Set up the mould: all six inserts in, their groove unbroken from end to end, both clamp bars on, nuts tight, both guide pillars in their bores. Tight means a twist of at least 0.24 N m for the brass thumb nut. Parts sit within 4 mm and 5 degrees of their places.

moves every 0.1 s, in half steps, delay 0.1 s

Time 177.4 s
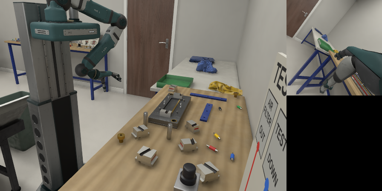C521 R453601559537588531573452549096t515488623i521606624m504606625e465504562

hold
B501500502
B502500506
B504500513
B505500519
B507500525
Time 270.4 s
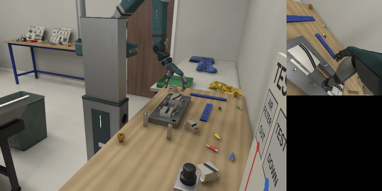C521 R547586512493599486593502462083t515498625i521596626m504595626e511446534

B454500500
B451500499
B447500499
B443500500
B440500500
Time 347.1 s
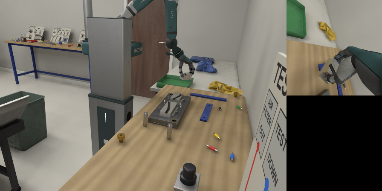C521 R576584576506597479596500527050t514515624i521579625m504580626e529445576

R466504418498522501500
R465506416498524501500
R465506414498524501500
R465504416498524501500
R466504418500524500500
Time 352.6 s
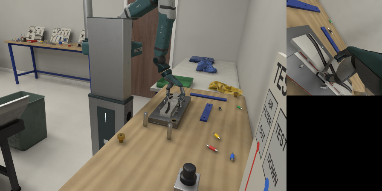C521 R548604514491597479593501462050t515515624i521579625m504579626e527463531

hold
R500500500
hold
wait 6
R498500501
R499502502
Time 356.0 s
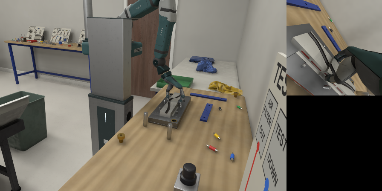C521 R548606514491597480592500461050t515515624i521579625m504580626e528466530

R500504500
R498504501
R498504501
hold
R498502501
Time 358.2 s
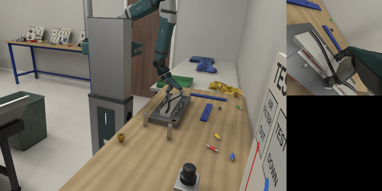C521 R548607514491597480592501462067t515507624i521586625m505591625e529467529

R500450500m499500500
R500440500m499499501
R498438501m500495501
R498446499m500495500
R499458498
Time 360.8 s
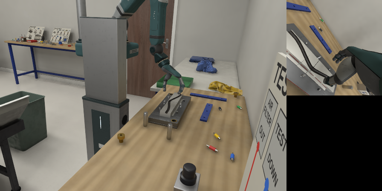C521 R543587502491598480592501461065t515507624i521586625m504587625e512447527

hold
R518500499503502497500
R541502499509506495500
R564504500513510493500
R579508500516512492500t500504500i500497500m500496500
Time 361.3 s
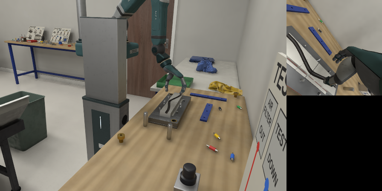C521 R547587502492598483591500459065t515507624i521586625m504587625e513448527

R586512504516510492500t500509500i500495500m500497500
R586516506514508492500t500503500i500497500m500497500
R587522508513506493500t501511500i500493500m500496500
R586526510509504494500t500498500i500501500m500499500
R584528511507498496500
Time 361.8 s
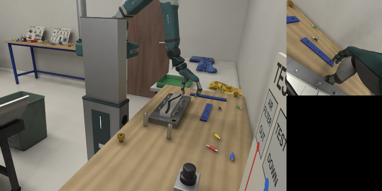C521 R570591503498600497587501451053t515514625i521581626m504583625e522454529

R582532511503494497500i500503500
R575542511501494498500
R566550507499494498500
R549546506499494498500
R532534504
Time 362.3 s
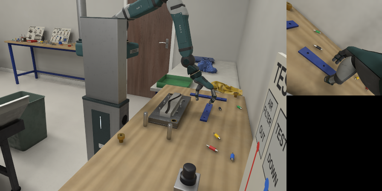C521 R591602506499600500589501455057t515511625i521583626m504583625e533468531

R517520502500498500500
R507510502
R502504501
hold
R499500498
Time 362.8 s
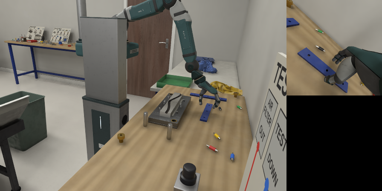C521 R596608506499600500590501456057t515511625i521583626m504583625e536474531

hold
hold
hold
R500502500
R500506500499500498500
R500510500
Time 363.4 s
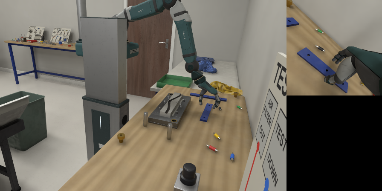C521 R596608506499600500590501456057t515511625i521583626m504583625e536475531

R502510499
R502510499
R502510499
R500510500
R500512500499500498500
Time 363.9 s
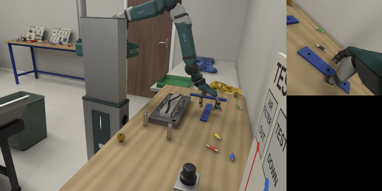C521 R596611506500600500590500456057t515511625i521583626m504583625e537477530

R501512502
R501512502
R500510500
R500510500
R498510501
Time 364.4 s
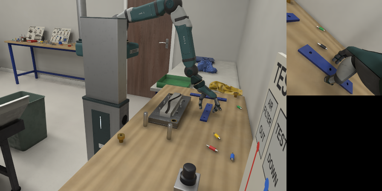C521 R596614506501600500590499456057t515511625i521583626m504583625e538480530

R498512501
R499512498
R499510498
hold
R500502500
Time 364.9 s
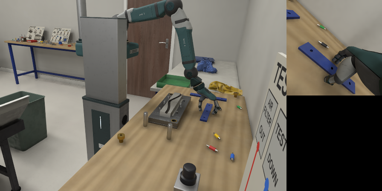C521 R596617506501600500590499456057t515511624i521583626m504583625e538483529

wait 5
Rt500506500i500495500m500495500
hold
Ri500495500m500495500
Rt500505500i500495500m500495500
Ri500495500m500495500
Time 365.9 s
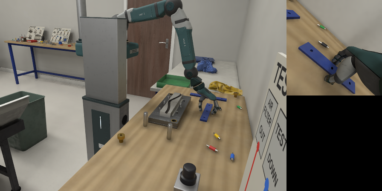C521 R596617506500600500590500456050t515513625i521578626m504578625e538483529

Rt500499500i500495500m500495500
Rt500499500i500494500m500495500
Ri500494500m500495500
Ri500494500m500496500
Ri500494500m500501500
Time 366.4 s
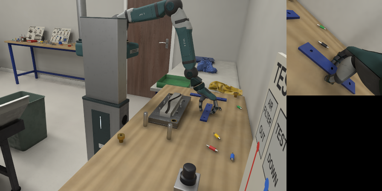C521 R596617506501600500590499456042t515513625i521571626m504571625e538483529

Rt501513499i500492498m500497499
Rt502527495i499484495m501492498
Rt503537489i499477491m501488496
hold
Rt503534489i499475491m500487496
hold
Rt503534488
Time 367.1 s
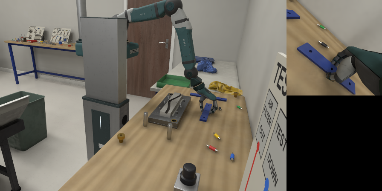C521 R596617506501600500590499456030t515521624i522566625m504567625e538483529

Ri498476491
hold
R498498501
R498490501
R498480501
R500464500
R500456500
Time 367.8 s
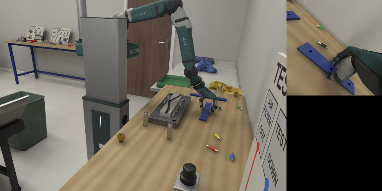C521 R596615506501600500590499456030t515521624i521565626m504566625e538481529

R499450498
R500452500
R500454500
R500456500
R500454500
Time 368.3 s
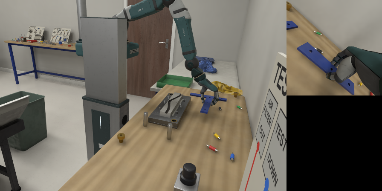C521 R596603506501600500590499456030t515521624i521565626m504566625e535471531

R500458500
R501466502
R501478502
R501486502
hold
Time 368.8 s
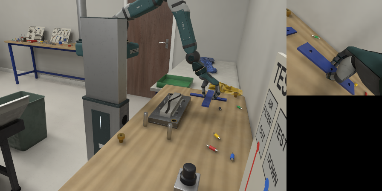C521 R596595506501600500590499456030t515521624i521565626m504566625e531465533

hold
hold
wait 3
B496500500
B485500500
B470500500
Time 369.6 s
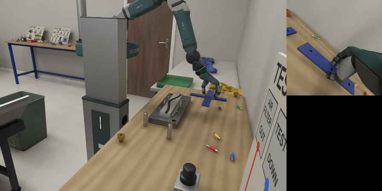C521 R596595505501600500590499456030t515521624i521565626m504566625e531464532

B461500500
B463500500
B476500500
hold
hold
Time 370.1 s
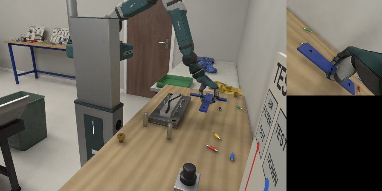C521 R588595490501600500590499456030t515521624i521565626m504566625e524464517

R501496502
hold
hold
hold
hold
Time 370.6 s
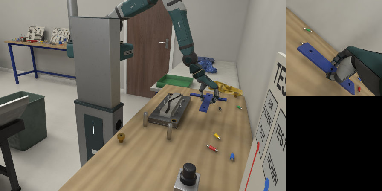C521 R589595490501600500590499456030t515521624i521565626m504566625e524464517

hold
hold
R489496505
R476496512498498501500
R465494517
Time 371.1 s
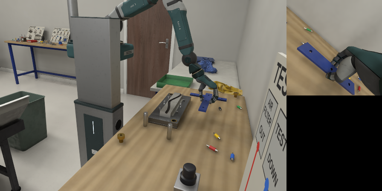C521 R587595491501600500590499456030t515521624i521565626m504566625e524464518

R458494520498498501500
R454496523498496501500
R453498525499496502500
R454498523
R454500521498498501500
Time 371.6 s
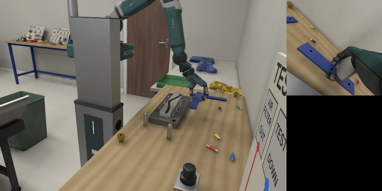C521 R576595497500600498591499459030t515521624i521565626m504566625e521460519

R454500521
R454500521
R454504523m501487494
R456508522
R465510517501498502500
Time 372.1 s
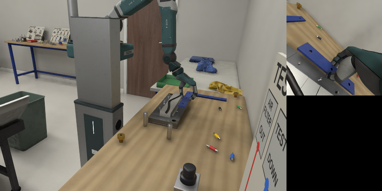C521 R563596503501600497592498460030t515521624i521565626m504566625e520457520

R478512512
R487508507
R495502503
hold
hold
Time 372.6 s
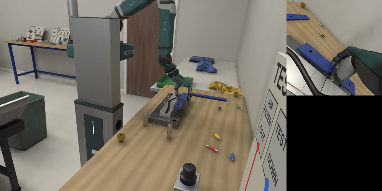C521 R559599505500600497592499461030t515521624i521565626m505566625e521459519

hold
hold
hold
R498498501
R498500501
R499504498
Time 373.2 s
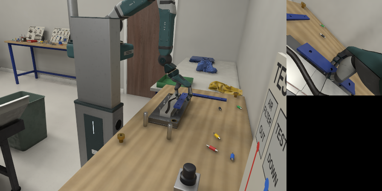C521 R559600505500600497592499461030t515521624i521565626m505566625e521459519

R499506498499502498500
hold
R498500501
R498500501
hold
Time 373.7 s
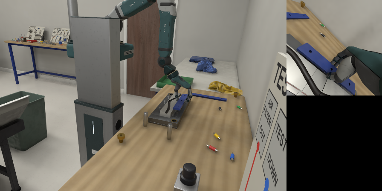C521 R559601505500600497592498460030t515521624i521565626m505566625e522461518

hold
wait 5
R500498500
hold
R500498500
R498498501
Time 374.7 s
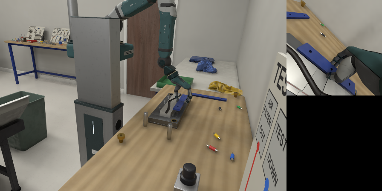C521 R559602505500600497592498460030t515521624i521565626m505566625e523462518

R498500501
hold
R500498500
R500496500t504535488i499477491
hold
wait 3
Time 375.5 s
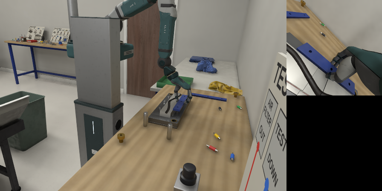C521 R558603505500600497592498460030t516521624i522565626m505566625e523462518

hold
R500496500
hold
R500496500501500502500
R500496500501500504500
R502498499501500504500
R502498499501500504500
R500498500502500506500
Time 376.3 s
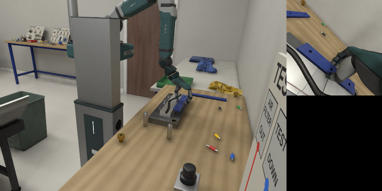C521 R559603505498600498592501460030t516521624i522565626m505566625e523462518

R500498500501500504500
R500498500501500504500
hold
R500498500501500502500
hold
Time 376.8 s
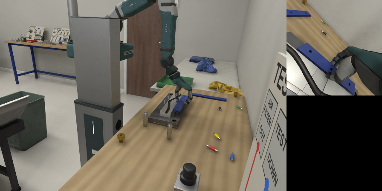C521 R559603505495600499592505460030t516521624i522565626m505566625e523462518

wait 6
R500500500t502522494i499486495m499492497
Rt500504500i500497500m500499500
Rt500498500i500502500m500502500
Rt500496500i500503500m501504500
Rt500493500i500510500m500508500
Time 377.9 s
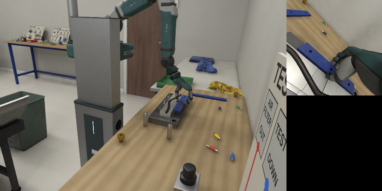C521 R559603505494600500592505460031t516520625i522566626m504567625e523462518

Rt500496500i500510500m500508500
Rt500499500
Rt500502500
hold
Rt499502500
Rt499502500
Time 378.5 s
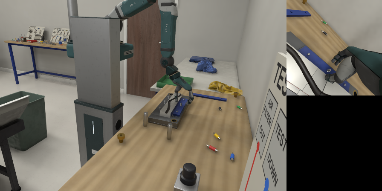C521 R559603505494600500592505460044t515517624i522577626m505576625e523462518

Rt499502500
hold
R499494498t500502500
R499476498
R512466505500498500500t500510500i499490500m500491500
R541472522501492498500t500512500i499487500m500488500
R568484538501488496500t500512500i500487500m500488500
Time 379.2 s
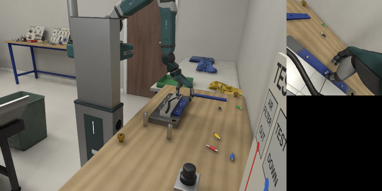C521 R561598506495600499592505462033t515523625i521572626m505571625e520458520

R579494547501486498500i500495499m500494500
R577496550501486498500t501511497i500491498m500497499
R574494553501486496500t500504500i500495500m500495500
R571494558501486496500t501507498i500495499m500497499
R572498560501486496500t499497501i500500501m499499500
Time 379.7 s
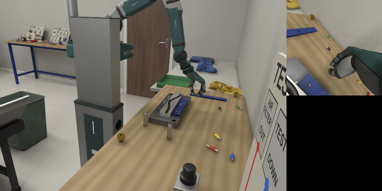C521 R581596518498600500597502474008t516536624i521558625m505560625e525459529

R572500560501486496500t500506498i500495498m500498499
R570500560501486498500t499498501i500501501m500499501
R568500561501488498500t501505499i500496499m500499500
R572500560501488498500t500497501i500502501m500499501
R573502557500488500500
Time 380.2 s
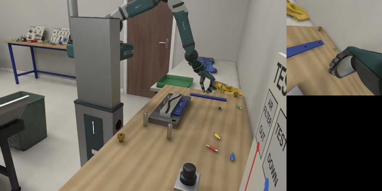C521 R601596534499600500599501486003t515539623i521555625m504558625e531465539

R571510558500488500500
R569514558499490498500
R569518556501490498500i500501500
R569520556499490498500
R568524554499490498500
